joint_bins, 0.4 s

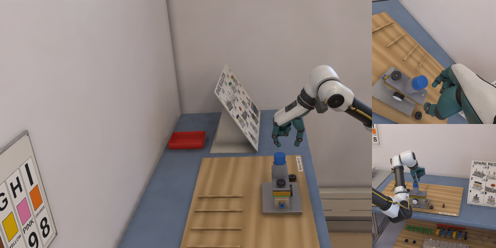R joints 21 32 113 18 -95 14, 491 -404 197, -3 -14 -99, 99 -17 0, 23, tips 15 20 125, 16 73 125, 6 44 74, -10 40 65, -22 40 58. Torso joints 355. Base. Camera 737 746 776, 4 -92 -39, -99 0 -12

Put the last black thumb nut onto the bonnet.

71 216 114 207 216 167 62 128 128 128 127 128 128 128 128 128 128 128 128 129 128 129 128 128 128 128
